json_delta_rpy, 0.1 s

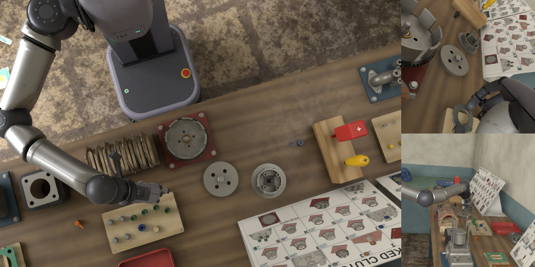R 547 -68 102, 0 -1 -100, 46 89 0, 16, tips 14 19 91, 14 58 92, 5 38 54, -9 35 48. Base. Camera 546 71 1122, -11 3 -99, 30 96 0

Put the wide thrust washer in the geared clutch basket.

{"arm": {"position": {"x": -13.7, "y": 16.1, "z": 0.1}, "rotation": {"roll": 0.0, "pitch": -0.1, "yaw": -1.4}, "grip": 0.02}}
